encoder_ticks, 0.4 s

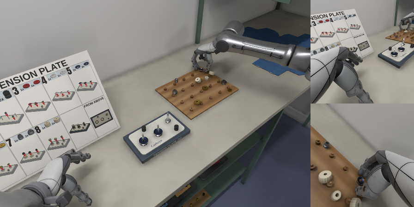R joints 34 71 -32 84 69 -53 11, 692 -566 27, 0 0 -100, 100 9 0, 32, tips 15 27 134, 26 74 135, 7 75 135, -11 43 71. L joints 62 75 -72 117 -106 26 -134, 532 126 78, -6 -45 -89, -91 40 -14, 104, tips 9 10 133, 25 -112 135, 6 -113 135, -11 -113 131. Torso joints 680. Base. Camera 189 160 601, 56 -47 -68, -67 -74 -4
2431,2855,1686,3009,2838,1443,2176,32,15,27,134,26,74,135,7,75,135,-11,43,71,2754,2899,1233,3381,840,2345,526,104,9,10,133,25,-112,135,6,-113,135,-11,-113,131,680,0,0,2048

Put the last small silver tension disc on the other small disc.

2431,2856,1687,3010,2838,1443,2176,20,15,32,134,26,67,135,7,68,135,-11,43,71,2754,2899,1233,3381,840,2345,526,104,9,10,133,25,-112,135,6,-113,135,-11,-113,131,680,0,0,2048
